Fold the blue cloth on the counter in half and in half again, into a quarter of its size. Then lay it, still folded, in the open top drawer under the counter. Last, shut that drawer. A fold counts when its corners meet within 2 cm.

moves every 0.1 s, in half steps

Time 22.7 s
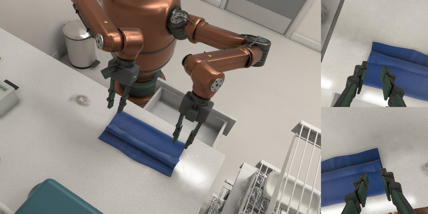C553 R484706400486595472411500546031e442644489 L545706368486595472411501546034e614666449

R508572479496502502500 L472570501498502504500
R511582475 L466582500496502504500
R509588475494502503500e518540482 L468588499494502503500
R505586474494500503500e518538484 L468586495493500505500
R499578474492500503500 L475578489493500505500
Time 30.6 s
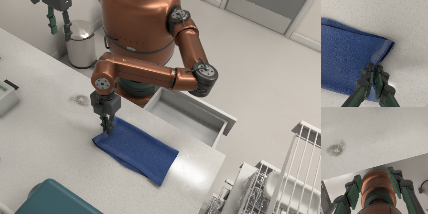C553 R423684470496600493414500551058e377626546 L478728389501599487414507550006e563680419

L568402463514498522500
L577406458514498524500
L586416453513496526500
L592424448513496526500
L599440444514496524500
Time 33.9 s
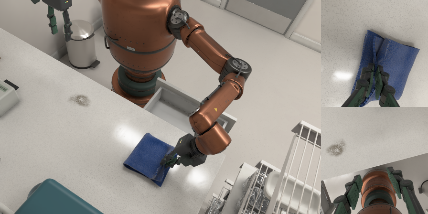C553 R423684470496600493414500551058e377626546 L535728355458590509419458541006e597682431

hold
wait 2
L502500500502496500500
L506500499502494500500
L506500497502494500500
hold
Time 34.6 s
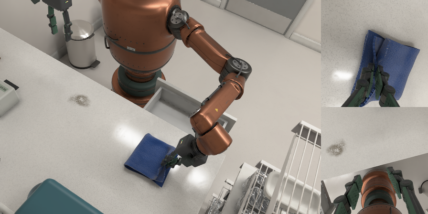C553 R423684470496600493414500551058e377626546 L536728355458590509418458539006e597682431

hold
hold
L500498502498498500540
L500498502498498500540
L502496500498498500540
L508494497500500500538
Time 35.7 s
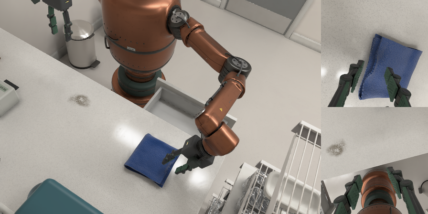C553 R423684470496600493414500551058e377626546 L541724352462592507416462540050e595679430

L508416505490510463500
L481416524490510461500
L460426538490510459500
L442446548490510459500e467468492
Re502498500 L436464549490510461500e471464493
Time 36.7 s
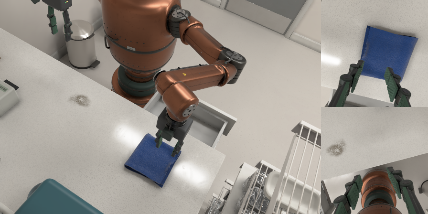C553 R423684470496600493414500551058e377626546 L532707361500600500413500550050e585669427

hold
L498502504500516500510
L497506508500530500500
L497510510500542500500
L495510511500546500500
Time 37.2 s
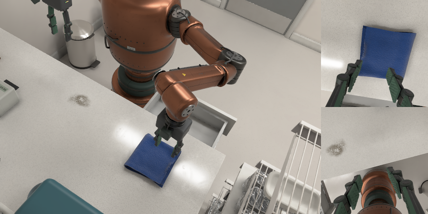C553 R423684470496600493414500551058e377626546 L532708361500600500420500560060e586670428

L495512511500546500500
L497512512500546500500
L497512512500546500500
L497510512500548500500
L495510511500548500500
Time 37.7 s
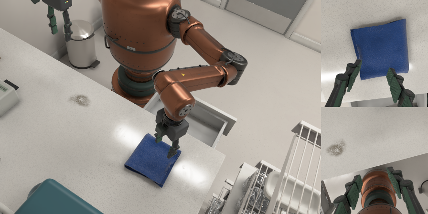C553 R423684470496600493414500551058e377626546 L531710363500600500444500583060e588671428

L495512511500548500500
L497512510502546500500e504500502
L497512510502546498500
L495510511500546500500
L493510511500548500500
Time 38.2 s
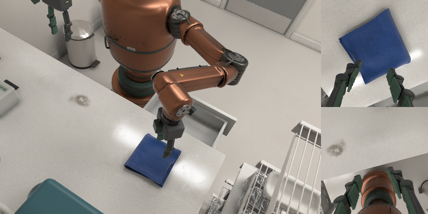C553 R423684470496600493414500551058e377626546 L530713365500600500474500596060e589672428

L495510511500548500500
L497512512500548500500
L497512512500546500500
L497512510500546500500
L497512510500546500500
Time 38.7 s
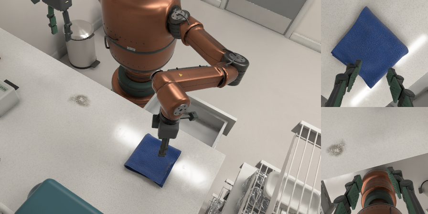C553 R423684470496600493414500551058e377626546 L529715368500600500506500600060e590673429

L497512510500548500500
L497512510500548500500
L497514510500546500500
L495520510502544500500
L495530510502540500500
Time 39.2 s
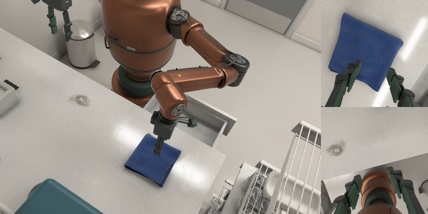C553 R423684470496600493414500551058e377626546 L528718369500600500538500592060e591675429

L495552508500528500500e510510503
L497570506
L499572506
L500558504
L500538502
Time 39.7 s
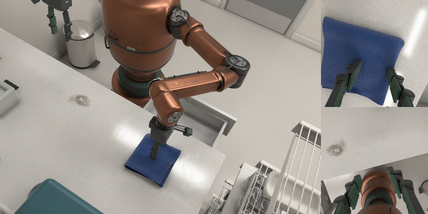C553 R423684470496600493414500551058e377626546 L528730370500600500549500587060e593678430

hold
hold
hold
hold
hold
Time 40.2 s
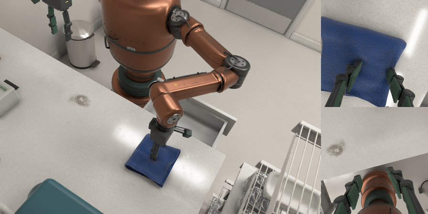C553 R423684470496600493414500551058e377626546 L528732370500600500549500587060e594678430

L500506502502500500490
L500506502502500500490
L500506502502500500490
L500508500500500500490
L502508500500500500490
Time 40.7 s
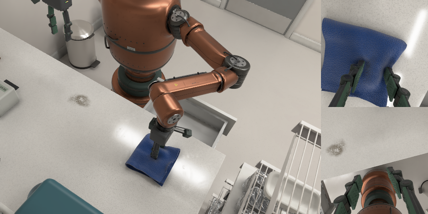C553 R423684470496600493414500551058e377626546 L528731370500600500549500587046e594678430

L502508500500500498490
L502508500502500498490
L500508502502500498490
L500508502502500500490
L500508502500500500490
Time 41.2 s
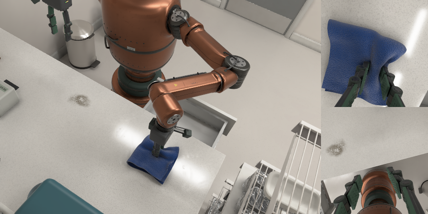C553 R423684470496600493414500551058e377626546 L528732370500600500549500587025e594678430

L502506502500500500490
L502506500500500500490
L502508500502500500490
L500508500502498500491
L500508500500498498491
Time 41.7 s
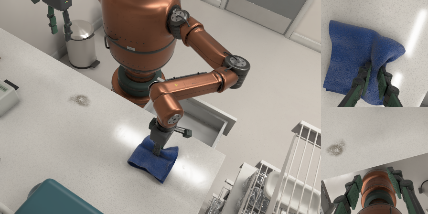C553 R423684470496600493414500551058e377626546 L528732370500600500549500587016e594678430

L500508500500500498491
L502508502500500498492
hold
hold
L502508500502500500500
hold
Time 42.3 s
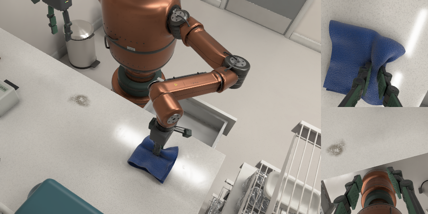C553 R423684470496600493414500551058e377626546 L528732370500600500549500587016e594678430

hold
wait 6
L500504502
L500484500
L500458498
L502424498500498500500
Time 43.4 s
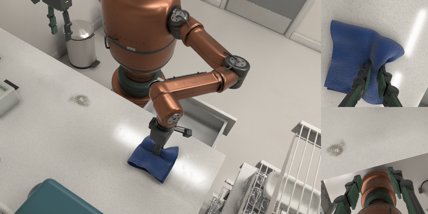C553 R423684470496600493414500551058e377626546 L528730370500600500549500587016e593678430

L506396503500496500500
R500498502 L513390511500486500500
L522398519500474500500
L533414528500462498500
L540424535500454498500
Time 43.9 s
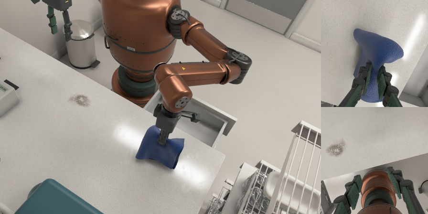C553 R423684470496600493414500551058e377626546 L531710372500600500539500592016e593672431

L546432541500452500500
L549444546500450500500
L553458548502450500500
L553472548502450500500
L555484548502450500500
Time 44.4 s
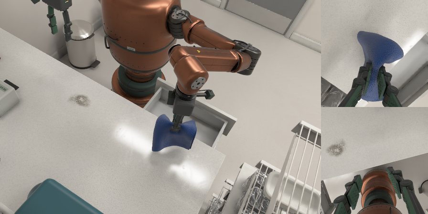C553 R423684470496600493414500551058e377626546 L541700381500600500506500600015e602666438

L555494548502450500500
L557502550502452500500
L559506551500452500500
L559506551500450498500
L559504551500450500500
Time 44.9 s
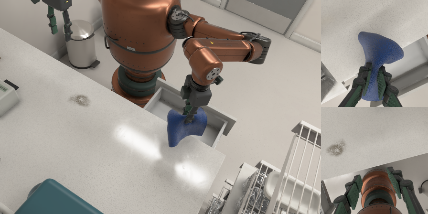C553 R423684470496600493414500551058e377626546 L552700391500600500473500596015e613662450

L559506551502450500500
L559506551502450500500
L559506551502450500500
L559506553500450500500
L559506553500452500500e536482576
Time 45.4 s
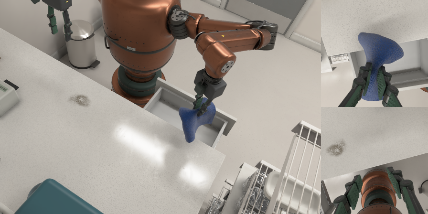C553 R423684470496600493414500551058e377626546 L564701400500600500442500581015e622657465

L557506550500452500500
L555508548500452500500
L552518544502452500500
L546536541502458500500
L540560537502466498500
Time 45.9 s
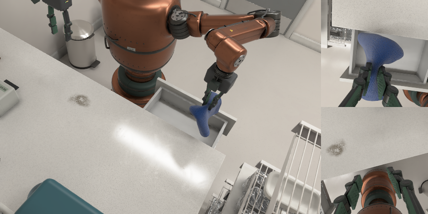C553 R423684470496600493414500551058e377626546 L575704410500600500419500559015e628654480

L527590525500478498500
L516616516
L507628507
L504628504
L502612502
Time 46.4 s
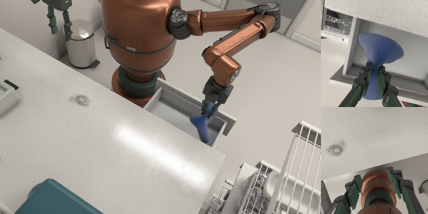C553 R423684470496600493414500551058e377626546 L578726413501600501414500551015e629652485

L500592502
L500560502498500502500
hold
hold
hold
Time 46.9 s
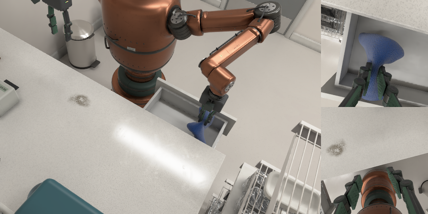C553 R423684470496600493414500551058e377626546 L579738413500600500414500551015e629652484

hold
hold
hold
hold
L500500500500498500500
hold
hold
L500498500
L500498500
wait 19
L485510510e503508494
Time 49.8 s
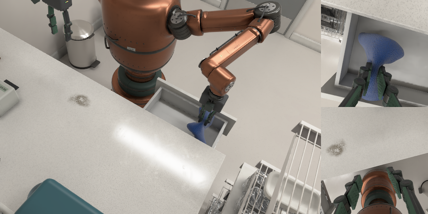C553 R423684470496600493414500551058e377626546 L579739413500600500414500551015e629652484

L468522519502500502500
L451534529
L444540532502500504500
L440542536502498504500
L438544535503498506500
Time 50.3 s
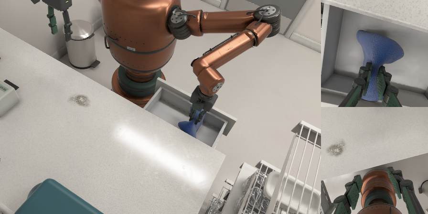C553 R423684470496600493414500551058e377626546 L569746418499600501414498551015e629653481

L438544537505498511500
L438544537508500515500
L438542537510500519500
L435540539514500524500
L433538539513498526500
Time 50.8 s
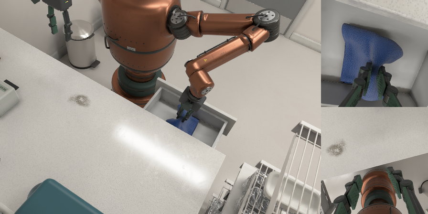C553 R423684470496600493414500551058e377626546 L556754426488599507415486550014e627655476

L435538539515498526500
L442534534514500524500
L451526529512500521500
L468516521508500515500
hold
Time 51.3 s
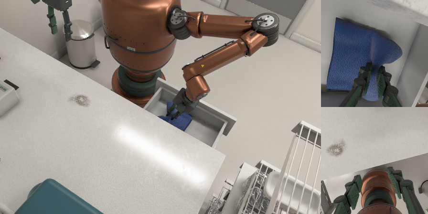C553 R423684470496600493414500551058e377626546 L546760432475596515418470548014e626657472

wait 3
L500500500
hold
L500500500500500502500
hold
hold
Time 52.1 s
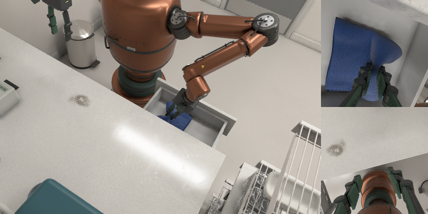C553 R423684470496600493414500551058e377626546 L546761432473595516418469548014e626657472

hold
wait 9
L500498500500500500540
L500498500500500500540
L500500500500500500540
L500500500500500500536
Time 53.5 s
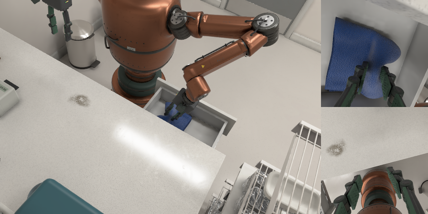C553 R423684470496600493414500551058e377626546 L546760432473595515418469548034e626657472

hold
hold
hold
hold
L500490502
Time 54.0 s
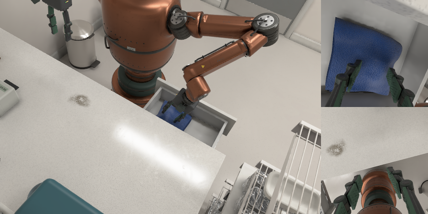C553 R423684470496600493414500551058e377626546 L546760432473595516418469548060e626657472

L502474500
L508450499
L520426498502500502500e514490542
L536410498
L557400498504502504500
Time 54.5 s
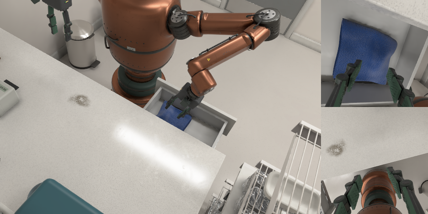C553 R423684470496600493414500551058e377626546 L550748431473595516418469548060e628655478

L578402504504502504500
L594410508504502504500
L607424516
L614436520
L612448524
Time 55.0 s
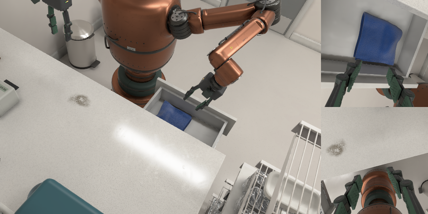C553 R423684470496600493414500551058e377626546 L569732433470594517419466548060e632651496

L600460523502500500500e506498573
L578470519
L549484511
hold
hold
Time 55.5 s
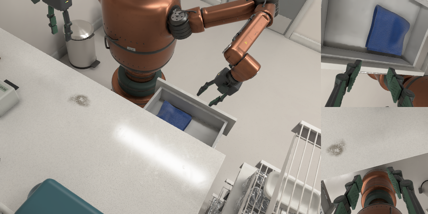C553 R423684470496600493414500551058e377626546 L581728436470594517419465548060e633651507

hold
hold
hold
L514508522504502498460
L529518545510504497460
L546530573515506496460
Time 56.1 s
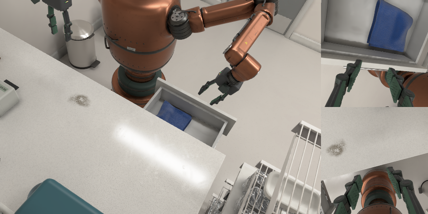C553 R423684470496600493414500551058e377626546 L584729440471594521420465548060e633651509

L555540588519508494500
L558552593521508492500e494490536
L555566586521508492500e492484519
L543586567515506494460
L531604548509504495460
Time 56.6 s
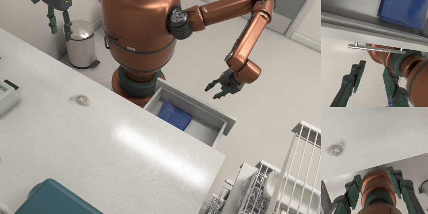C553 R423684470496600493414500551058e377626546 L595742456476591533421462547038e631648515

L519610530504502496460
L510608519500500498466
L505594513
L503576508
L502548504
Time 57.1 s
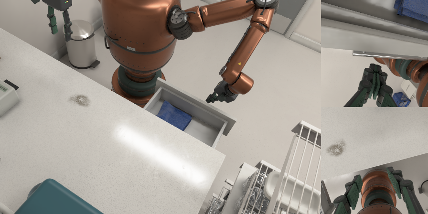C553 R423684470496600493414500551058e377626546 L597762459477591534420462547000e631648507

hold
hold
hold
hold
L493500489498500502500
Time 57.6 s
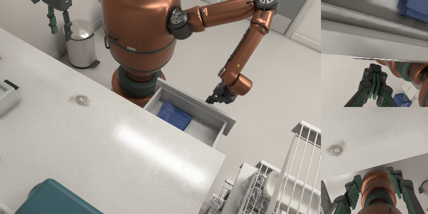C553 R423684470496600493414500551058e377626546 L597764459477591534420462547000e631648505

L485500474494498501500e505510492
L473502455490496503500e505514487
L464502440485494504500
L454504423481494508500
L446504408479492508500
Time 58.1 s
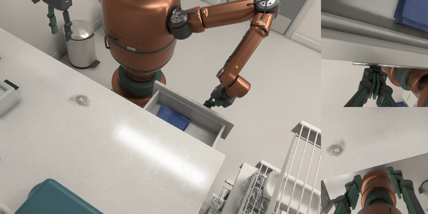C553 R423684470496600493414500551058e377626546 L591764450474593526420464548000e632650502

L441506399477492508500
L437506395475492507500
L435504394473492505500e501518454
L435502394469492505500
L435500396470492503500
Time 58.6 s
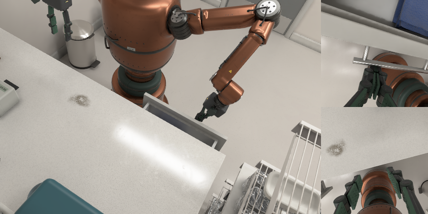C553 R423684470496600493414500551058e377626546 L578765429469595507418470549000e632654493

L435500396470492503500
L435498398470492501500
L438498403470494501500
L445498414474494501500
L452498424476496501500
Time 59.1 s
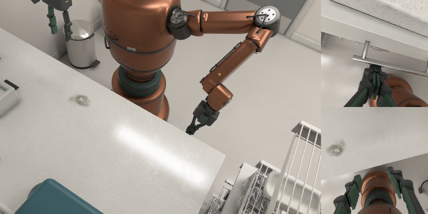C553 R423684470496600493414500551058e377626546 L566765410469594488416479550000e630656482

L460498439482496502500
L469498454486496502500
L479498472490498501500
hold
hold
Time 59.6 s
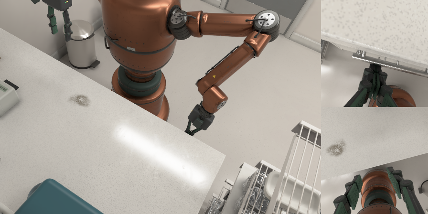C553 R423684470496600493414500551058e377626546 L561765402469593479415483551000e629657477

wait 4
L502500502
hold
hold
L502500502
hold
hold
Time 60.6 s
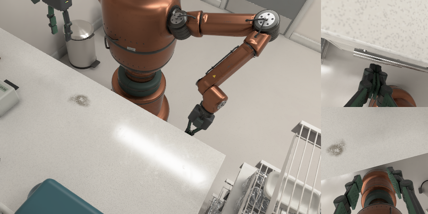C553 R423684470496600493414500551058e377626546 L562765403469593479415483551000e629657477

L500500500
hold
L498500498
L497500494
L495498489
L493498487
L491498487
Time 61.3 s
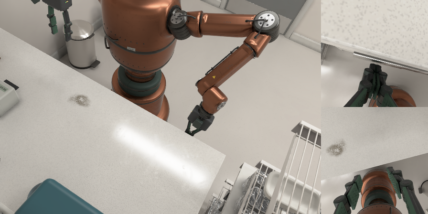C553 R423684470496600493414500551058e377626546 L561765401469593479415483551000e628657476

L491498487
L493498487
L493500487
L492498485
L490498481
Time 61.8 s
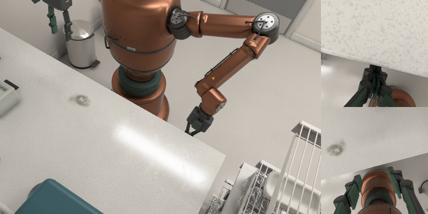C553 R423684470496600493414500551058e377626546 L560765400469593480415483551000e628658474

L500500500
hold
hold
R500500500
hold
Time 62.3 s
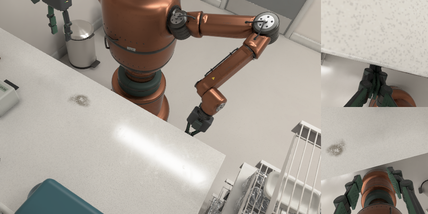C553 R423684470496600493414500551058e377626546 L560765400469593479416483551000e628658475

R500500500 L498498498
L503496508502500502540
L517490530506500503540
L532478558510500503540
L545462581513500505540
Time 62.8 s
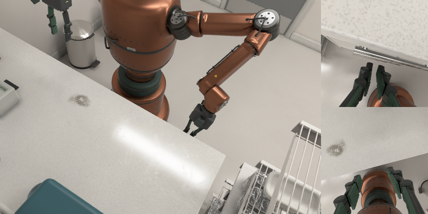C553 R423684469496600493414500551058e377626546 L563764405468593482416480550017e629656478

L549442586518502504540
L544418577520504500540
L534396560523506496540e514492574
L527380547523506494540e512500556
L522372537521506494532e510506539
